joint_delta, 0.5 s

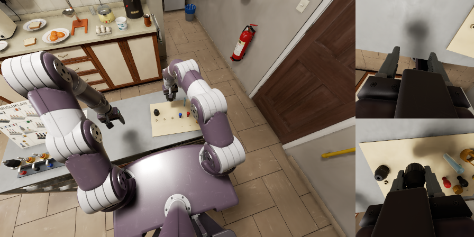R joints -7 59 22 57 0 41 8, 565 -123 950, 1 0 -100, 0 -100 0, 41. L joints 7 47 -11 125 -1 19 -5, 418 233 1026, -1 1 -100, 1 -100 -1, 62. Torso joints 858. Base. Camera 6 -17 1714, 44 -13 -89, -27 -96 0

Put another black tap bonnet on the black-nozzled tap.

R517302582690500430484496 L388552502420512524601500 B500500500
